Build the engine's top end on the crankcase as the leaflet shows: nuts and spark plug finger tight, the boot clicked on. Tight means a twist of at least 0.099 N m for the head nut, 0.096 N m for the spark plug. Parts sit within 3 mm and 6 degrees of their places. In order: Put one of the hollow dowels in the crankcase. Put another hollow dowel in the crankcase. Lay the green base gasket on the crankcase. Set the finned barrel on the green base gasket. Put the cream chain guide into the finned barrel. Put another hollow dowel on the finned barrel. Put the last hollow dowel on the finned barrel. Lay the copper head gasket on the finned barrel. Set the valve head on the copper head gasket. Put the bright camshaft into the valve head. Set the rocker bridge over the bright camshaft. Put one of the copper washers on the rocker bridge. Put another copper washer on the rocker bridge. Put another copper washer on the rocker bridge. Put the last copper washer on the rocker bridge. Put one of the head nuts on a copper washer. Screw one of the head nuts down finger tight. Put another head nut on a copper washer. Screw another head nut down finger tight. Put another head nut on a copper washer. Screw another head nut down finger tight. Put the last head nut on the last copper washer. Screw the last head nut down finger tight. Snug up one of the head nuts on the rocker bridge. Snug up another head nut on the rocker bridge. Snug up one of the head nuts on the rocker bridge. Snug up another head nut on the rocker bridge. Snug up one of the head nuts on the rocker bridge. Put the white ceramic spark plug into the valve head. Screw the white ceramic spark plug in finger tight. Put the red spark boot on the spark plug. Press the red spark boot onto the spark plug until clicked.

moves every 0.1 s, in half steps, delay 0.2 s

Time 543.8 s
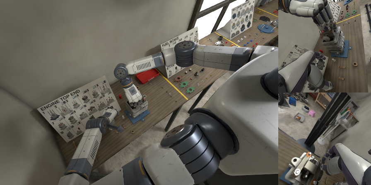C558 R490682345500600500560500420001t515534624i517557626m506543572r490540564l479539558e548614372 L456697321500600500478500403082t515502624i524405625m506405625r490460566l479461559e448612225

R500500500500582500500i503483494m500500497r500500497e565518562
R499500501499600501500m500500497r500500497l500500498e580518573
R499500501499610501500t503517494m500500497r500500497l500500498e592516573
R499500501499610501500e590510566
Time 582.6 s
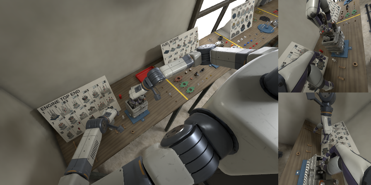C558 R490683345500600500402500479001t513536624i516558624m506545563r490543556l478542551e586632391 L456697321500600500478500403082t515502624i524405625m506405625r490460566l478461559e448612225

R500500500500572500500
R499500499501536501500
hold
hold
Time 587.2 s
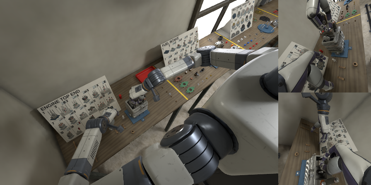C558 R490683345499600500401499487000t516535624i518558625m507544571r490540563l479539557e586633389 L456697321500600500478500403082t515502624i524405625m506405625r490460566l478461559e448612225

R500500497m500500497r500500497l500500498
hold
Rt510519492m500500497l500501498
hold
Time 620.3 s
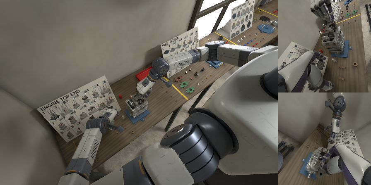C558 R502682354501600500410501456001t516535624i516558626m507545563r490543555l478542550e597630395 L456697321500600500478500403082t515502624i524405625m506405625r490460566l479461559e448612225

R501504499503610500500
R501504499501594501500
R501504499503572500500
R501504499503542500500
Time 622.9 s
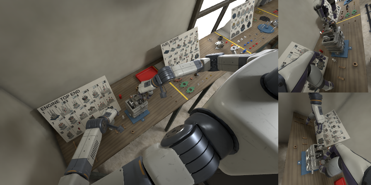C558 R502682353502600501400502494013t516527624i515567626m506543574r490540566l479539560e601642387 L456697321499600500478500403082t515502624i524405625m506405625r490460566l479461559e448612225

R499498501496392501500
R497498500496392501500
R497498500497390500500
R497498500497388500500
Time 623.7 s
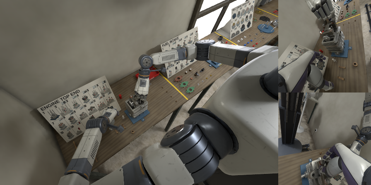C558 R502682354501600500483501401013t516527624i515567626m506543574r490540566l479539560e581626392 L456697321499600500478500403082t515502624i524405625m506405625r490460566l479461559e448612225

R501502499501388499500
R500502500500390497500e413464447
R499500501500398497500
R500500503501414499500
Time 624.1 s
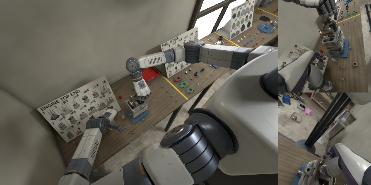C558 R502682354500600500560500420013t516527624i515567626m506543574r490540566l479539560e564621384 L456697321499600500478500403082t515502624i524405625m506405625r490460566l479461559e448612225

R499500501501440499500
R500500503501468499500
hold
R501502501
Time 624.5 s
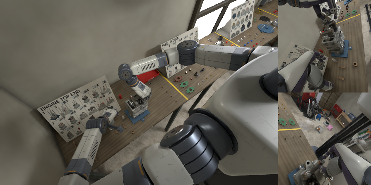C558 R502682354501600500591499459013t516527624i515567626m506543574r490540566l479539560e553616377 L456697321500600500478500403082t515502624i524405625m506405625r490460566l479461559e448612225

hold
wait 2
Rt499504500i500495500
hold
Ri500494500
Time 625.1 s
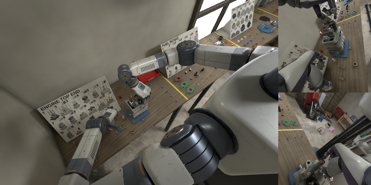C558 R502682354501600500592499461013t516527624i515567626m506543574r490540566l479539560e552616376 L456697321500600500478500403082t515502624i524405625m506405625r490460566l479461559e448612225

Rt500504500i500494500
Ri500494500
Rt500504500i500499499
Rt500504500
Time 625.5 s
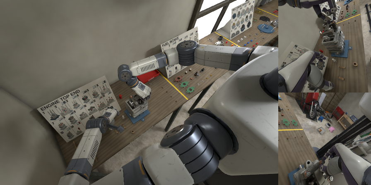C558 R502682354501600500592499461006t515532624i515561626m506543574r490540566l479539560e552616376 L456697321500600500478500403082t515502624i524405625m506405625r490460566l479461559e448612225

Rt500499500i500498499
Rt501504498i502490498m500500499l500500499
Rt501510496i503483495m500500497r500500497l500500497
Rt502516495i504479493
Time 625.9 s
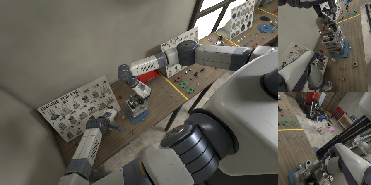C558 R502682354501600500592499461003t515534624i515560625m506544574r490540566l479539560e552616376 L456697321500600500478500403082t515502624i524405625m506405625r490460566l479461559e448612225

Ri503481493m500500497r500500497l501500497
R497500503500508500500t502516495m500500497r500500497l501501498
R499500501500526500500m500500497l501501498
R499502501501552501500m500500497r500500497l500500498
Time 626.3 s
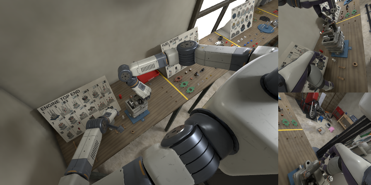C558 R502682354501600500592499461000t514535624i518557626m506544571r490540563l479539556e552616376 L456697321499600500478500403082t515502624i524405625m506405625r490460566l479461559e448612225

R500502500501580501500m500500497r500500497l500500498e544518535
R499502499501600501500e563522545
R497502500501610501500t505515495m500500497r500501498l500501498e577528551
R497502500501612501500e588532551
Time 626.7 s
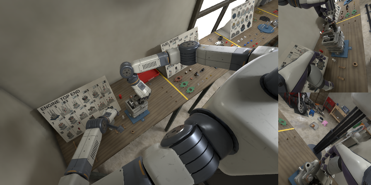C558 R502682354501600501577499437000t514535624i517557626m506544567r490540559l479540554e556618379 L456697321500600500478500403082t515502624i524405625m506405625r490460566l479461559e448612225

R499502501501610501500e595532547
R499500501500612503500m500501498r499501499l500501499e602528543
R499500501500610503500e601526536
R500502500500610503500e597520532
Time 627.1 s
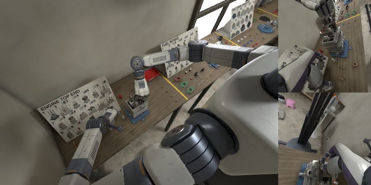C558 R502682354502600501525501403001t515535624i517557626m506544565r491541558l479541552e572623389 L456697321500600500478500403082t515502624i524405625m506405625r490460566l479461559e448612225

R501502501501610501500t503516494r500501499e589518523
R501502501500610500500
R500500500500608500500e570540492
R500502500501608501500e557560473
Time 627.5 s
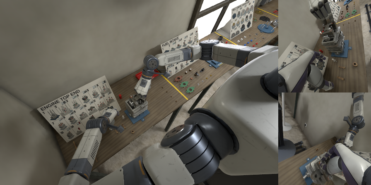C558 R502682354501600501447502415001t515535624i517557626m506545563r490542557l478542551e590627395 L456697321500600500478500403082t515502624i524405625m506405625r490460566l479461559e448612225

R501502501501610501500e542570457
R501502501501610501500e522570448
R501502501503610500500
R500502500503606500500
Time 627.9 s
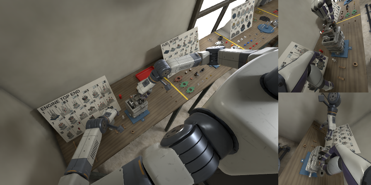C558 R502682354501600500405501470001t515535624i517557626m506545563r490542556l478542551e600636391 L456697321500600500478500403082t515502624i524405625m506405625r490460566l479461559e448612225

R500500500503588500500
R500500500501564499500
R501500501503534497500t505516494i502483493r500501500
hold
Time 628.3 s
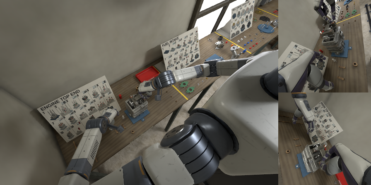C558 R502682354500600499405501530001t515535624i517557626m506545563r490542556l478542551e600649379 L456697321500600500478500403082t515502624i524405625m506405625r490460566l479461559e448612225

hold
Rt503515495i501485494
R501500499500500500500t501507498i500493498
Rt499499500i501500500
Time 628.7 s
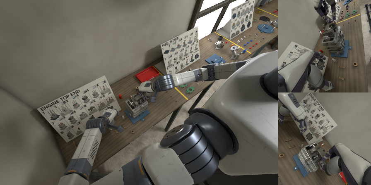C558 R502682354501600500413501550001t517534624i517557626m506545563r490543556l478542551e597651376 L456697321500600500478500403082t515502624i524405625m506405625r490460566l479461559e448612225

Rt499497500i501502500
Rt500495500i501504500
Rt499492500i499509499m500500502r500499502l500499502
Rt499496500m500499507r500500504l501497503
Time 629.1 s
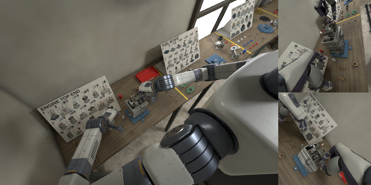C558 R502682354501600500413501550004t517533624i517559626m506545563r490543556l478542551e597651376 L456697321500600500478500403082t515502624i524405625m506405625r490460566l479461559e448612225

Ri499505499m500500505r500499504l500498505
Ri499501500m500499504r500497504
R500500500500486500500t499500500i499499500m500500502r500497504l500500502
R500500500500466500500m500500502r500498503l500500502
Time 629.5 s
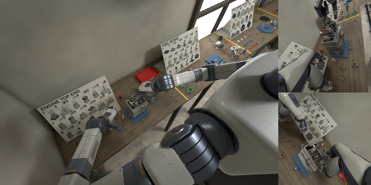C558 R502682354501600500413501550014t516527624i516567625m506544568r490542560l479539554e597651376 L456697321500600500478500403082t515502624i524405625m506405625r490460566l479461559e448612225

R500498500499436499500m500500502r500500502e521460551
R500498500499410499500m500500502r500500502l500500502e521442568
R499498501497396500500m500500502e512428574
R500500503497392500500m500500502r500501501l501500502e501426565
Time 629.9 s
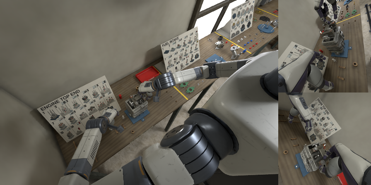C558 R502682353501600501405501531013t515527624i515567625m506544570r490539564l478539557e599648380 L456697321500600500478500403082t515502624i524405625m506405625r490460566l479461559e448612225

R498498504497390500500m500500502r500501501e483428552
R500498503497388500500m500500502e465440536
R499498501496388501500
R499498499496388501500
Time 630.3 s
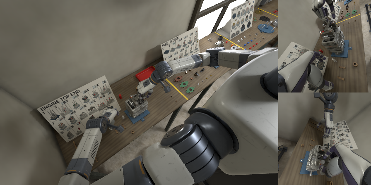C558 R502682354502600501404502472013t515527624i515567625m506543572r490540565l479539559e600635392 L456697321499600500478500403082t515502624i524405625m506405625r490460566l479461559e448612225

R497498500497390500500
R497498500497390500500
R499500499497390497500
R497500497499388499500
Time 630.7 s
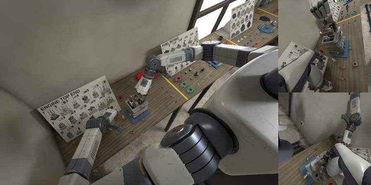C558 R502682354501600501447501415013t515527624i515567625m506543574r490540566l479539560e588628394 L456697321500600500478500403082t515502624i524405625m506405625r490460566l479461559e448612225

R500500497499388499500
R500498500499388499500
R500500500500390497500e411464450
R500500500500390497500e419462450
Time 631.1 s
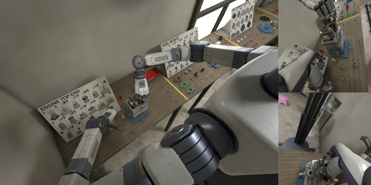C558 R502682354500600500526500403013t515527624i515567625m506543574r490540566l479539560e570624387 L456697321499600500478500403082t515502624i524405625m506405625r490460566l479461559e448612225

R501502501501402499500e437468458
R501502501501422499500
R501502501501452499500
hold
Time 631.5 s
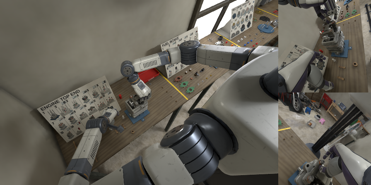C558 R502682354501600500577499437013t515527624i515567625m506543574r490540566l479539560e555617378 L456697321500600500478500403082t515502624i524405625m506405625r490460566l479461559e448612225

R501500501
hold
hold
Rt500504500i500496500
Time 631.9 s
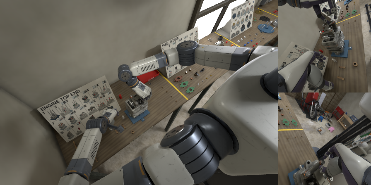C558 R502682354501600500592499461013t515527624i515567625m506543574r490540566l479539560e552616376 L456697321500600500478500403082t515502624i524405625m506405625r490460566l479461559e448612225

hold
Ri500496500
Rt500503500i500496500
Rt500503500i500496500
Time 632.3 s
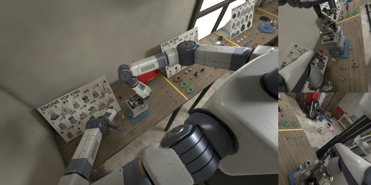C558 R502682354501600500592499461008t515530624i515563625m506543574r490540566l479539560e552616376 L456697321500600500478500403082t515502624i524405625m506405625r490460566l479461559e448612225

Rt500503500i501496500
Rt500503500i500499500
Rt500503500i500501500
R499500501500506500500t500501500i500497499
R499500501500524500500t500506498i501490497m500500499r500500499l500500499
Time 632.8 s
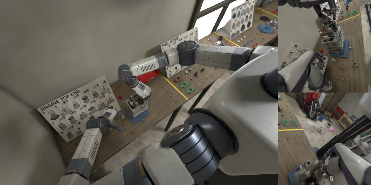C558 R502682354501600500592499461004t515533624i516560626m506543574r490540566l479539560e552616376 L456697321500600500478500403082t515502624i524405625m506405625r490460566l479461559e448612225

R500502500500548500500t501513496i503484495m500500497r500500497l500500497
R500502500501576501500t501515495i503482494
R500500500501596501500t502515495m500500497r500500497l501500497e561524544
R500500500501606501500m500500497r500500497l501501498e577526551
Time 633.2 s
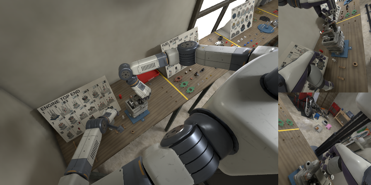C558 R502682354501600501586499448001t515535624i516559625m506544573r490540565l479539559e554617377 L456697321500600500478500403082t515502624i524405625m506405625r490460566l479461559e448612225

R499500501500612500500m500500497l501501498e588528551
R499502501499612501500m500500497r500500497l500500498e597532549
R499502501500610503500
R499502501501610501500m500500497r500500497l500500498
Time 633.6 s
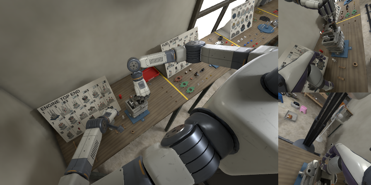C558 R502682354502600501535500406000t514536624i516558625m507544569r491540561l479540555e567622386 L456697321500600500478500403082t515502624i524405625m506405625r490460566l479461559e448612225

R499502501501610501500
R499502501501610501500m500500497r499501498l500501498
R499500501501610501500
R499500501501608501500
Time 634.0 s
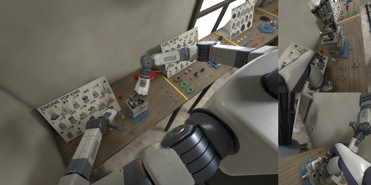C558 R502682354502600501473501404000t515536624i516558625m507544566r491540559l479540553e585628393 L456697321500600500478500403082t515502624i524405625m506405625r490460566l479461559e448612225

R499500501501608501500m500501498r500501499l500501499
R500500500501608501500
R500500500501610501500
R500500500501610501500t503515494r500502499
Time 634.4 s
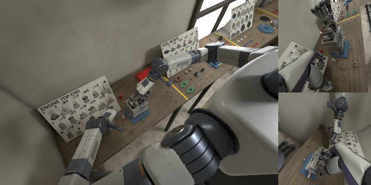C558 R502682354502600500412502452001t515535624i516558625m507544564r490541557l478541552e598632394 L456697321500600500478500403082t515502624i524405625m506405625r490460566l479461559e448612225

R500500500503608500500
R500500500503592500500
R500498500503566500500
R500498500501536499500
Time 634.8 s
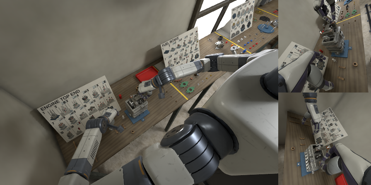C558 R502682354501600499402501521001t515536624i516558625m507545562r490543556l478542551e600644384 L456697321500600500478500403082t515502624i524405625m506405625r490460566l479461559e448612225

R500498500501514499500
hold
hold
Rt503515495i503486494
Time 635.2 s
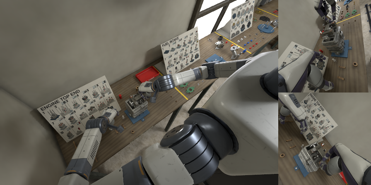C558 R502682354501600500413501550001t515535624i516557625m507545562r490543556l478542551e597649378 L456697321500600500478500403082t515502624i524405625m506405625r490460566l479461559e448612225

Rt501507498i501493498
Rt500499500i499500500
Rt500498500i499502500
Rt500496500i499504500
Rt500494500i499507500m500499503r500498502l500499501
Ri500507500m500499504r500499504l500499503
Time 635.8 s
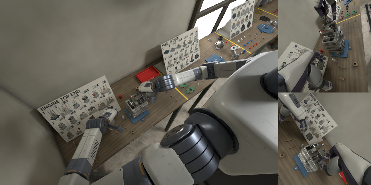C558 R502682354501600500413501550004t515533624i516559626m507545562r490543556l478542551e597649378 L456697321500600500478500403082t515502624i524405625m506405625r490460566l479461559e448612225

Ri500504500m500497506r500497505l501497504
Rm500500507r500499506l501499505
R500502500500488500500m499501505
R500500500500468500500m499500503r500501503l500500503
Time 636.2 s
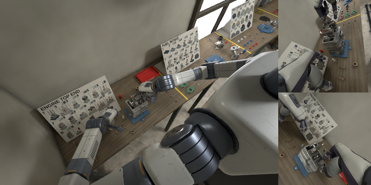C558 R502682354501600500413501550012t515528624i515566626m507543567r490541559l478540554e597649378 L456697321500600500478500403082t515502624i524405625m506405625r490460566l479461559e448612225

R501500501499440499500m500500502r500500502e523462547
R501500501499414499500m500500502r500500502l500500502e524442566
R501500501497396500500m500500502
R501500501497390500500m500500502r500500501
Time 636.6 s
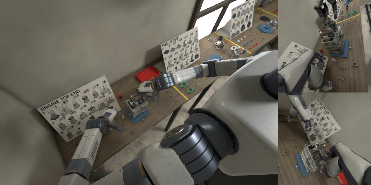C558 R502682353501600501405501532013t515527624i515566626m506543572r490541564l479539558e599646382 L456697321500600500478500403082t515502624i524405625m506405625r490460566l479461559e448612225

R500498503496390501500
R499498501497394500500
R499498501497394500500
R497500500497392500500
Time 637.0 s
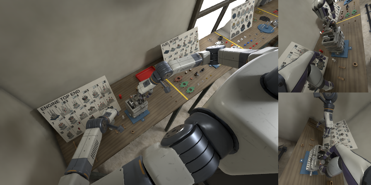C558 R502682354502600501407502465013t515527624i515566626m506543574r490540566l479539559e599633394 L456697321499600500478500403082t515502624i524405625m506405625r490460566l479461559e448612225

R497500500496390498500
R499500499496388498500
R499498499496388498500
R500500497497388500500
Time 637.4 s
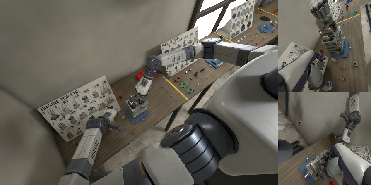C558 R502682354501600502452502413013t515527624i515566626m506543574r490540566l479539559e588625395 L456697321499600500478500403082t515502624i524405625m506405625r490460566l479461559e448612225

R500500497499388499500
R500500500499390499500
R500500500499388499500
R500500500501390499500e419468447
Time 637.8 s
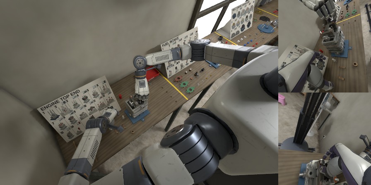C558 R502682354500600500522500402013t515527624i515566626m506543574r490540566l479539559e571622389 L456697321499600500478500403082t515502624i524405625m506405625r490460566l479461559e448612225

R501502499501400499500e433470453
R501502501501420499500e451476464
R501502501500446497500e471486475
R500500500501474499500
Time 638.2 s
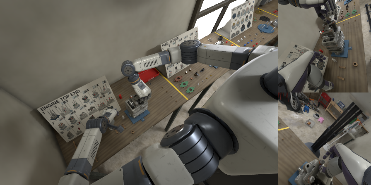C558 R502682354500600500575500434013t515527624i515566626m506543574r490540566l479539559e556617379 L456697321499600500478500403082t515502624i524405625m506405625r490460566l479461559e448612225

hold
hold
R501502501500500500500t500503501i500495500
hold
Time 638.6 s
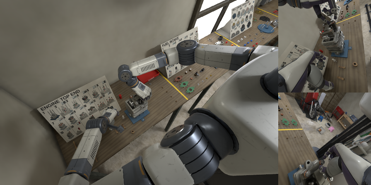C558 R502682354501600500592499461013t515527624i516567626m507543574r490540566l478539559e552615376 L456697321500600500478500403082t515502624i524405625m506405625r490460566l478461559e448612225

Rt500504500i500494500
R500502500t500506500i500494500
Ri500494500
Rt500505500i501493500
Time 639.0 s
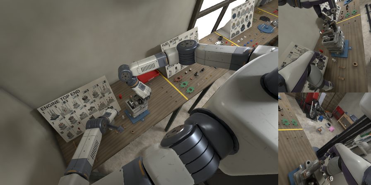C558 R502682354501600500592499461007t515530625i516561626m507543574r490540566l478539559e552615376 L456697321499600500478500403082t515502624i524405625m506405625r490460566l478461559e448612225

Rt499505500i500498499
Rt500505498i501493497m500500499
Rt501511496i502486495m500500497r500500498l500500498
Rt502517494i504480493r500500497
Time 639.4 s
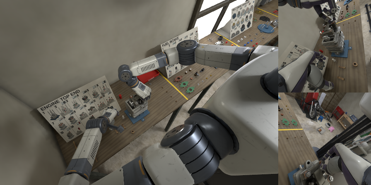C558 R502682354501600500592499461002t515534625i516559627m506543574r490540566l479539559e552615376 L456697321500600500478500403082t515502624i524405625m506405625r490460566l478461559e448612225

R500500500500502500500t502517494i504480493m500500497l501500497
R499500501500520500500i503481492m500500497r500500497
R499500501500542500500m500500497r500500497l501501498
R499500501501572501500t504517494m500500497l500500498
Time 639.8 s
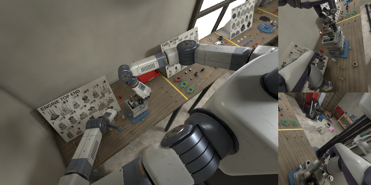C558 R502683354501600500592499460000t514535624i520557626m506543571r490540563l479539557e552615376 L456697321500600500478500403082t515502624i524405625m506405625r490460566l478461559e448612225

R499500501501594501500t506516494m500500497r500500497l500500498e556522544
R499500501501606501500e572524553
R499498501500612500500t507516494m500500497r500501497l500501498e585526554
R499498501500612500500e594528552
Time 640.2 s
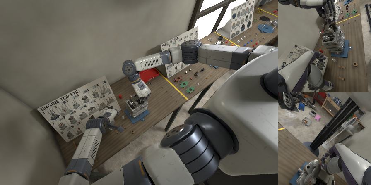C558 R502683354501600501562500422000t513536624i519557626m506543567r491540560l479540554e558619381 L456697321500600500478500403082t515502624i524405625m506405625r490460566l478461559e448612225

R499500501501610501500
R499500501501610501500m500501498r499501499l500501498
R500500503501610501500
R501500501501610501500
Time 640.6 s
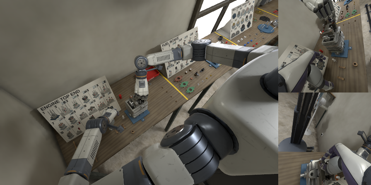C558 R502683354502600501495501400000t515536624i519557626m506543565r491541557l479541552e575624390 L456697321500600500478500403082t515502624i524405625m506405625r490460566l478461559e448612225

R501500501503606503500t505516494m500501499r500501499
R501500499503604503500e572528503
R500500500501604501500e560546484
R500500500501606501500e545560468
